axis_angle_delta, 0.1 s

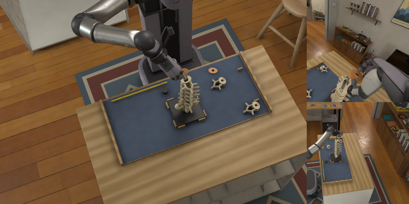R 487 -131 1160, -6 45 -89, 99 15 0, 15, tips 15 21 90, 14 58 92, 5 38 52, -8 36 47. Base. Camera 1181 -386 2475, -43 8 -90, 33 94 -7

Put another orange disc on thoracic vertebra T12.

position: -0.3 0.5 0.0; rotation: -0.79 -0.43 -0.44 2.3; gripper: 0.0; thumb: 0.0 0.8 -0.3; index: 0.1 -0.8 -0.3; middle: 0.0 0.0 0.0; ring: 0.0 -0.1 0.0
base: 0.0 0.0 0.0
